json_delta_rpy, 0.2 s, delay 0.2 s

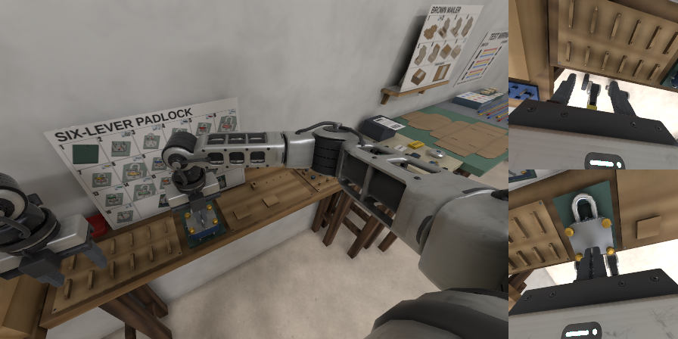R 453 -39 70, 0 0 -100, 4 -100 0, 3. L 412 207 92, 0 0 -100, 6 -100 0, 61. Base. Camera 117 -36 488, 70 -32 -64, -42 -91 0

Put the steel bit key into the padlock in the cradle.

{"right": {"grip": 0.15}}
